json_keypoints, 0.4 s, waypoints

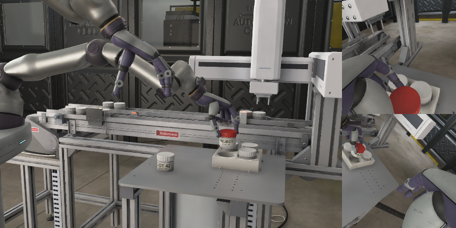R 589 -169 280, 0 0 -100, 99 16 0, 106, tips 16 -12 136, 28 115 137, 5 116 138, -18 116 134. L 828 118 114, 25 -33 -91, -83 -55 -3, 22, tips 15 -19 136, 25 -83 138, 6 -31 80, -11 -28 70. Camera 723 -1013 378, -7 98 -18, 100 7 1
{"right": {"points": [588.7, -169.3, 399.8, 526.7, -179.6, 279.8, 650.6, -158.9, 279.8], "thumb": [16.4, -12.1, 135.8], "index": [28.4, 114.7, 137.3], "middle": [5.5, 115.7, 137.9], "ring": [-17.6, 115.8, 133.9]}, "left": {"points": [798.1, 157.4, 223.4, 810.8, 106.2, 113.6, 845.6, 129.3, 114.9], "thumb": [15.4, -19.0, 136.5], "index": [25.4, -83.4, 137.9], "middle": [5.5, -31.2, 80.1], "ring": [-11.0, -27.9, 70.3]}}

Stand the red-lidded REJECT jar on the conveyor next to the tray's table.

{"left": {"points": [798.2, 156.4, 229.8, 817.0, 110.3, 119.8, 839.3, 125.1, 120.7], "thumb": [18.1, -38.5, 133.2], "index": [23.4, -63.7, 133.7], "middle": [5.5, -31.0, 80.2], "ring": [-10.9, -28.2, 69.8]}}
